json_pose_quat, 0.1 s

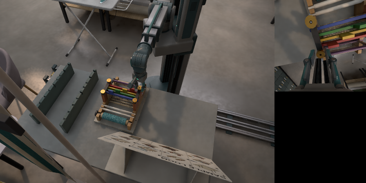R 326 500 180, 0 0 -100, 73 -68 0, 31. Base. Camera 491 1188 1109, -13 -58 -81, -97 22 -1
{"arm": {"position": [0.326, 0.500, 0.180], "rotation": [0.001, 0.917, 0.399, -0.002], "gripper": 0.031}, "base": [0.000, 0.000, 0.000]}

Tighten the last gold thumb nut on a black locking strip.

{"arm": {"position": [0.326, 0.500, 0.181], "rotation": [0.001, 0.990, 0.140, -0.003], "gripper": 0.000}}
